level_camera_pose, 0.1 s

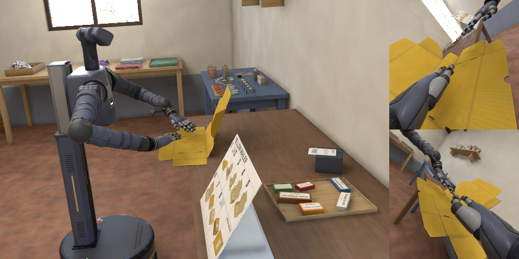R -179 693 1806, 28 86 42, 47 -51 72, 39, tips 59 94 70, 27 144 97, 4 154 102, -17 146 96, -40 123 85. L -120 710 2095, 19 95 -23, -59 30 75, 30, tips 55 -104 74, 27 -144 97, 4 -154 102, -18 -144 98, -40 -123 85. Base. Camera 1517, -2 31 95, 100 6 0
R455673701528586542547449572039t500500500i500500500m500500500r500500500l500500500 L470677774519595477441530575030t500500500i500500500m500500500r500500500l500500500 B500500500

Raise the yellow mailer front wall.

R451677707533586540553448567040r500501499 L471678776516596475448529580030
